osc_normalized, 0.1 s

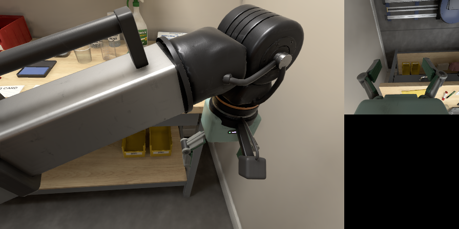R 251 -699 1050, 0 0 -100, 0 100 0, 96. Base. Camera 45 -580 1357, 74 -11 -66, -9 -99 6

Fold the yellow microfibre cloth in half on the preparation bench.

[0.000, 0.000, 0.000, 0.000, 0.000, 0.000, -1.00, 0.000, -0.166, -0.002]
